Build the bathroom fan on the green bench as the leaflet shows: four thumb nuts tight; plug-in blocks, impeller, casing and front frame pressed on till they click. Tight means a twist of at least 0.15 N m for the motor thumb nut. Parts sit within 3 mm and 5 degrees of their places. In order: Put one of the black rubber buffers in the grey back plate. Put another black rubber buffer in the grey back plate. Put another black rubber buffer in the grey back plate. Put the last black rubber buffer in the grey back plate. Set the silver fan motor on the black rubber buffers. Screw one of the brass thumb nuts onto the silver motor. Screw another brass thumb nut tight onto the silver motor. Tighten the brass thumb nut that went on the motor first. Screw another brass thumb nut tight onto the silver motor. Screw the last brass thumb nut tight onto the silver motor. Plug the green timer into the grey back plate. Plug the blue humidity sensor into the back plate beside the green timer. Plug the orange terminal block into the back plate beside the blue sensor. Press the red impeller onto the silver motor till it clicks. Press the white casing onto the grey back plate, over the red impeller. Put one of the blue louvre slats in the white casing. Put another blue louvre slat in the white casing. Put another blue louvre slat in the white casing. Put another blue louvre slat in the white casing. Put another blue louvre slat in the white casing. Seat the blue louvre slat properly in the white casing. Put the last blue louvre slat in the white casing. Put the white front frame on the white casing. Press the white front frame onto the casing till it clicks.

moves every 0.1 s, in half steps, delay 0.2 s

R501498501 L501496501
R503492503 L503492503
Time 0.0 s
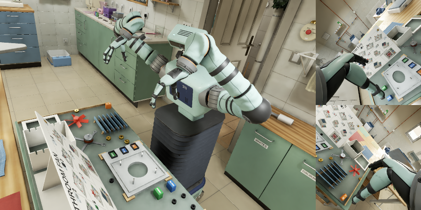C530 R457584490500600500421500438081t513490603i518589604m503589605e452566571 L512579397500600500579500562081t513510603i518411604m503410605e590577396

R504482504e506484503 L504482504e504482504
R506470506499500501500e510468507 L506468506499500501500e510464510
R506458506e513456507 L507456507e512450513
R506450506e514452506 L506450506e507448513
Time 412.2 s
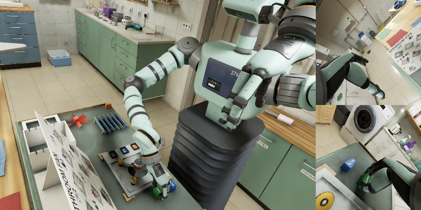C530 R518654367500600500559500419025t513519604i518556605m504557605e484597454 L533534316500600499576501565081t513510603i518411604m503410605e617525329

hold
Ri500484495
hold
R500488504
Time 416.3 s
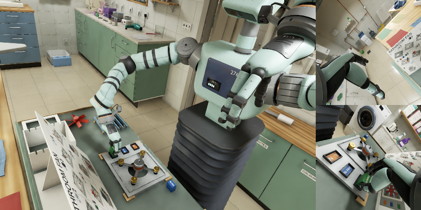C530 R471649409499600499558500418024t512520604i518556605m503557605e471589496 L533534316500600499576501565081t513510603i518411604m503410605e617525329

R502516501
R502516501
R502512501
R501510503500500500500
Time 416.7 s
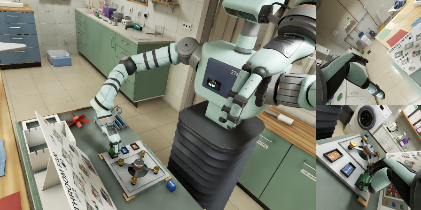C530 R471651408499600499558500418024t512519604i518556605m503556604e471591495 L533534316500600499576501565081t513510603i518411604m503410605e616525329

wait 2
R501504503t503519495i499489496m501495498
R501498503t501506499i500496499m500498500
Rt500499500i500501500m500501500
R504496502t500499500i500501500
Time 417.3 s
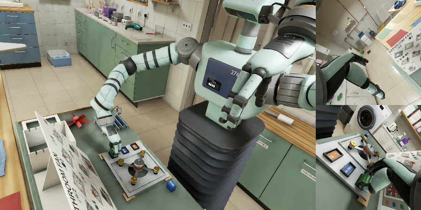C530 R471651408499600499558500418024t513519604i518556605m503556604e472591495 L533534316500600499576501565081t513510603i518411604m503410605e616525329

R504480502t500499500i500502500m500502500
R504460500t500498500i500502500m500502500
R518440495t500495500i500506500m500506500
R532432486500502500500t500495500i500508500m500507500
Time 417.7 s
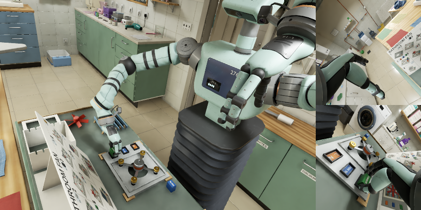C530 R471650408499600499558500418029t513516604i518558605m503558605e471590496 L533534316500600499576501565081t513510603i518411604m503410605e616525329

R557448470
R577472459t500499500m500503500
R586492453
R591502453501502498500
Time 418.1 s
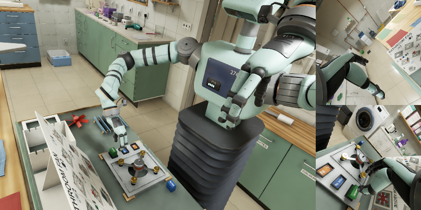C530 R476639406499600499557500418039t512512604i518564605m503564605e469584495 L533534316500600499576501565081t513510603i518411604m503410605e617525329

R591506453
R590508454
R590508454
R590508454
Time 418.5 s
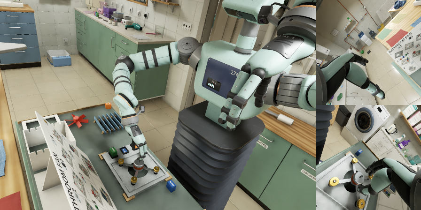C530 R495638395499600500556500417042t512512604i518566605m503566605e470587483 L533534316500600499576501565081t513510603i518411604m503410605e616525329

R590508454500502500500
R587510455
R576514461
R561520470
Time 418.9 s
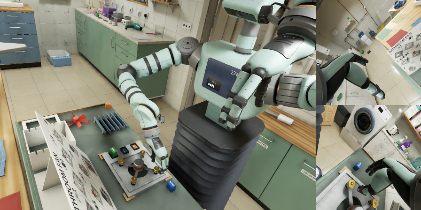C530 R517641383500600500556501417042t512512604i518566605m503566605e474592468 L533534316500600499576501565081t513510603i518411604m503410605e616525329

R538524484
R515524496
R504518502
R500508504
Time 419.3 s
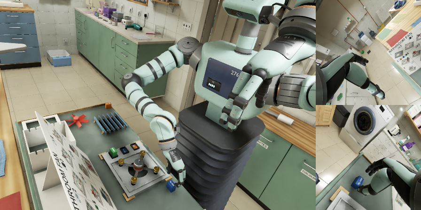C530 R531645376500600501555501417042t512512604i518566605m503566605e481596458 L533534315500600499576501565081t513510603i518411604m503410605e616525329

R500502504
hold
hold
hold
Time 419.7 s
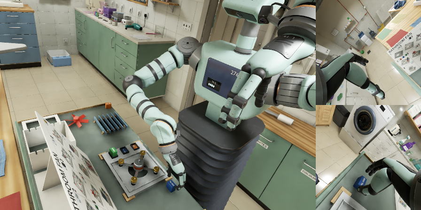C530 R531648376500600500555500417042t512512604i518566605m503566605e482598458 L533534316500600499576501565081t513510603i518411604m503410605e616525329

hold
hold
hold
R498498504
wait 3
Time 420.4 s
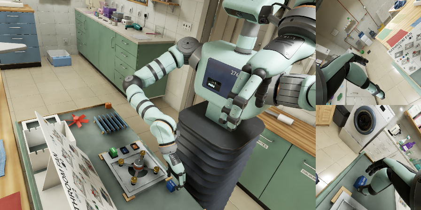C530 R531649376500600500555500417042t512512604i518566605m503566605e482598459 L533534316500600499576501565081t513510603i518411604m503410605e617525329

R498500504500496500500t500498500i499503500m500503500
R495506502500492500500
R495516502500492500500
R498522504
R501516503
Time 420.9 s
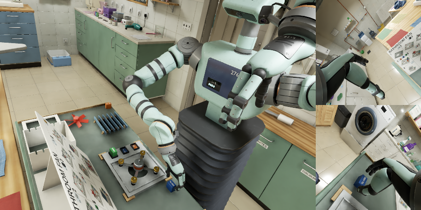C530 R530649376500600500558500418045t512511604i518568605m503568605e482598459 L533534316500600499576501565081t513510603i518411604m503410605e616525329

R499508502
hold
R501498503
hold
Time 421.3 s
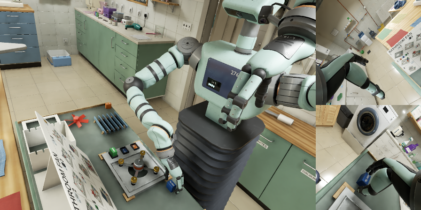C530 R530654376500600500559501420046t512510604i517569605m503569605e483600459 L533534316500600499576501565081t513510603i518411604m503410605e616525329

hold
Rt500504500i500497500m500498500
Rt500506500i500495500m500496500
Rm500496500
Rt500504500i500495500m500496500
Rt500504500i500495500m500496500
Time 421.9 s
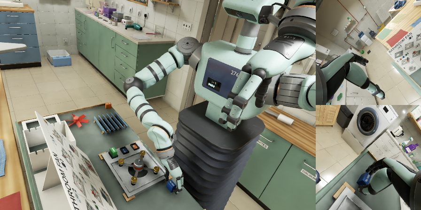C530 R530654376500600500559500420041t512513604i517567605m503567605e483600459 L533534316500600499576501565081t513510603i518411604m503410605e616525329

Ri500495500m500496500
Rt500504500i500495500m500496500
Rt500504500i500495500m500496500
Rt500501500i501500500m500496500
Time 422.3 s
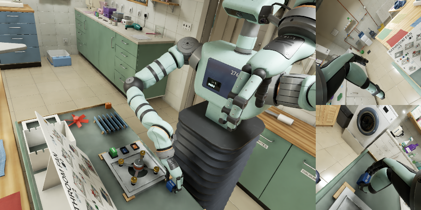C530 R530654376500600500559500419031t513518604i517561605m503562605e483600459 L533534316500600499576501565081t513510603i518411604m503410605e616525329

Rt500499500m500496501
Rt501506499i500495499m500499500
Rt501516496i499489497m500497498
Rt502524492i499485495m500495497
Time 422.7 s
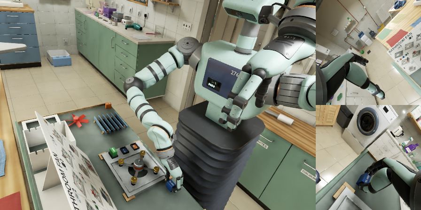C530 R530654376500600500559500419028t512518605i518559605m503558606e483600459 L533534316500600499576501565081t513510603i518411604m503410605e616525329

Rt502524492i499484495m500493497
hold
hold
hold
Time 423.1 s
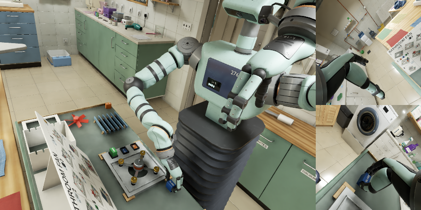C530 R530654376500600500559500419025t512521604i517557605m503558604e483600459 L533534316500600499576501565081t513510603i518411604m503410605e616525329

Rm501493498
hold
R501494503
R501480503
R498462505
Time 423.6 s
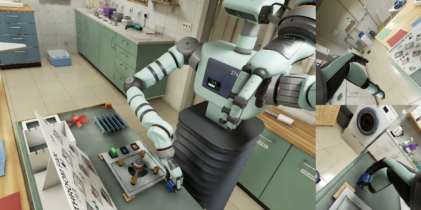C530 R530654376500600500559501419024t512521604i517558605m504558605e483600459 L533534316500600499576501565081t513510603i518411604m503410605e616525329

R488442512
R474434524
R455444542
R436462555
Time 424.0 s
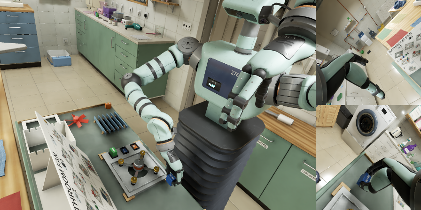C530 R528644378499600500559500419024t512521604i517558605m504558605e480596459 L533534315500600499576501565081t513510603i518411604m503410605e616525329

R426480564
R425490567501500498500
R425496567
R423498567
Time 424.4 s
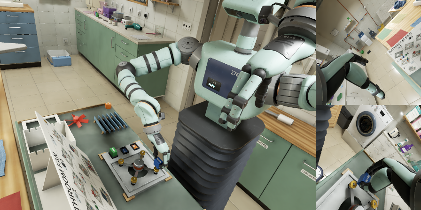C530 R516638387499600500559500419024t512521604i517558605m504558605e472589472 L533534316500600499576501565081t513510603i518411604m503410605e617525329

R425498567500502500500
R425496565
R425498565
R427504562
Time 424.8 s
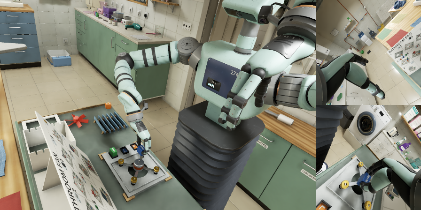C530 R497637404500600499559499419024t512521604i517558605m504558605e469584490 L533534316500600499576501565081t513510603i518411604m503410605e617525329

R443520551
R462536536
R479538517
R493530506502502501500
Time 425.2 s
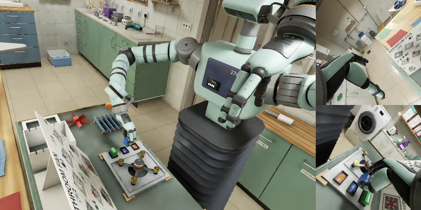C530 R483641416500600499559499419024t512521604i517558605m504558605e469581504 L533534316500600499576501565081t513510603i518411604m503410605e617525329

R501518503
R504506502
R502500501
hold
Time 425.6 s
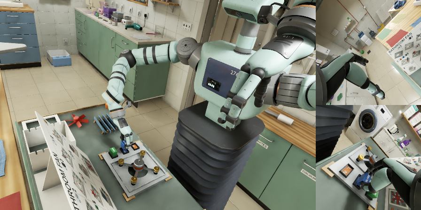C530 R481647417500600500558500418024t512521604i517558605m504558605e471585505 L533534316500600499576501565081t513510603i518411604m503410605e616525329

hold
R502498501
hold
hold
R503498499
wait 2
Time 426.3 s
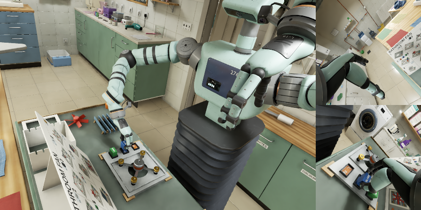C530 R481647417500600500558500418024t512521604i517558605m504558605e471585504 L533534316500600499576501565081t513510603i518411604m503410605e616525329

hold
R504498500500498500500
hold
R503504499
R503508499
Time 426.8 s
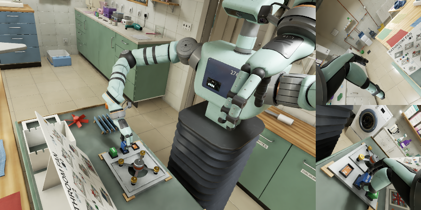C530 R482647416500600500558500419024t512521604i517558605m504558605e471585504 L533534316500600499576501565081t513510603i518411604m503410605e616525329

R502510501
R501510503
R504510502
R502508501
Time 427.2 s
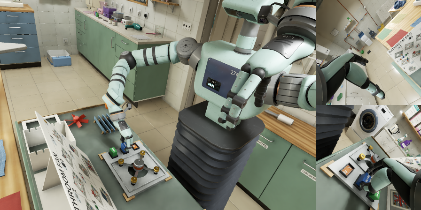C530 R482649416500600500559500419024t512521604i517558605m504558605e471586503 L533534316500600499576501565081t513510603i518411604m503410605e616525329

R502508501
R504510502
R504510502
R502510501
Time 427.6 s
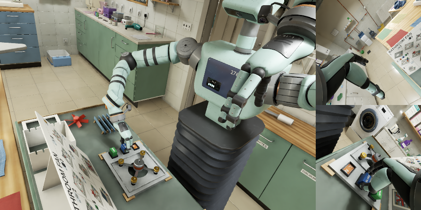C530 R482651416500600500558500419024t512520604i517557605m504558604e471587503 L533534316500600499576501565081t513510603i518411604m503410605e616525329

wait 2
R501504503t501512497i501492498m500497499
R501498503t499500500i500499500m500499500
R502498501t500499500i500501500m500501500
R503496503t500499500i499501500m500502500
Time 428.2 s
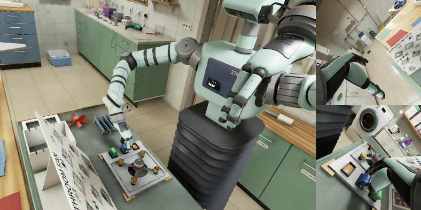C530 R482651416500600500558500419025t512520604i517557605m504558604e471588503 L533534316500600499576501565081t513510603i518411604m503410605e616525329

R502480505500504500500t500499500i500502500m500502500
R499464508500510500500t500498500i500503500m500503500
R492462523500518500500t500493500i500508500m500507500
R488470538500526500500t501494500i500507500
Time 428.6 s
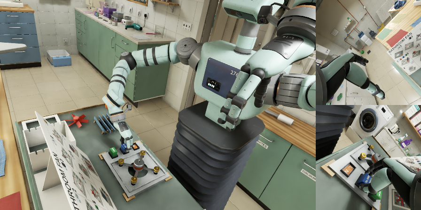C530 R482650416500600500557500418029t512518604i517559605m504560604e471586504 L533534316500600499576501565081t513510603i518411604m503410605e616525329

R484482552500532500500t501496500m500504501
R479494558500534500500i501501500
R477498562500534500500
R477500562500534500500
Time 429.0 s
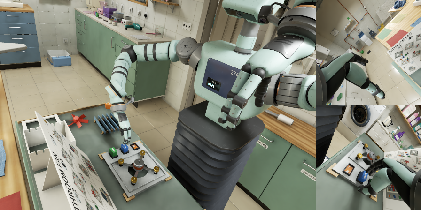C530 R479644424500600500541500409042t513512604i517567605m504566605e472580514 L533534316500600499576501565081t513510603i518411604m503410605e616525329

R477500562500536500500
R478500560500536500500
R478500560500534500500
R480500561500534500500
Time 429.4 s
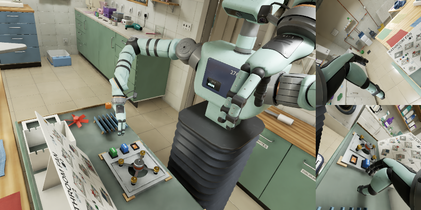C530 R473644437500600500516500401043t513512604i518567605m504567605e476572527 L533534316500600499576501565081t513510603i518411604m503410605e616525329

R479500563500536500500
R477498562500536500500
R477498562500534500500
R478500560502534501500
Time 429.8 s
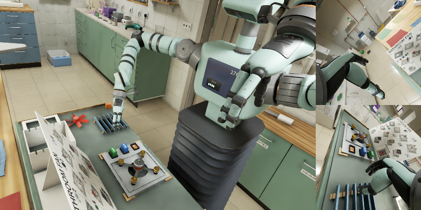C530 R468644451500600500488500401043t513512604i518567605m504567605e482564536 L533534316500600499576501565081t513510603i518411604m503410605e616525329

R478500560502536501500
R478500560500536500500
R478500560500536500500
R478498560502536501500
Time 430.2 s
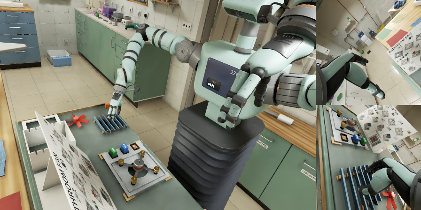C530 R463645464500600500462500407043t513512604i518567605m504567605e487557542 L533534316500600499576501565081t513510603i518411604m503410605e616525329

R478498560502536501500
R478500560499536502500
R479500563499536502500
R479500563500536500500
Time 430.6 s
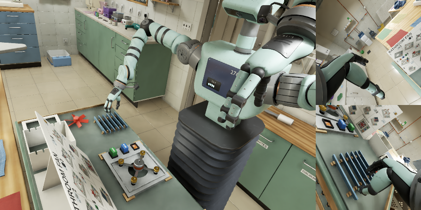C530 R457645477501600500439501421043t513512604i518567605m504567605e492551545 L533534316500600499576501565081t513510603i518411604m503410605e616525329

R480498561500536500500
R480498561502534501500
R482500556502532501500e512492507
R484500546500528500500e518508519
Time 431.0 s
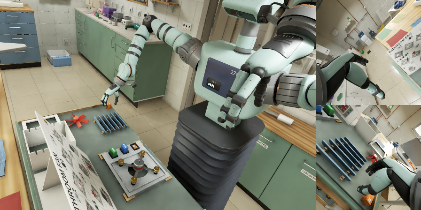C530 R452646491500600499420500440043t513512604i518567605m504567605e494545546 L533534316500600499576501565081t513510603i518411604m503410605e616525329

R491502535502520501500
R495508522502512501500
R500510511
R501506503
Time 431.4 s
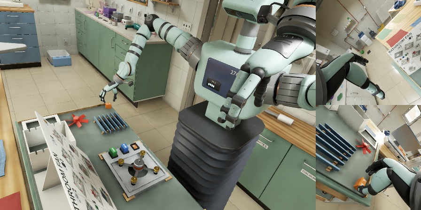C530 R448646501500600500410500457043t513512604i518567605m504567605e496545548 L533534316500600499576501565081t513510603i518411604m503410605e616525329

hold
hold
hold
hold
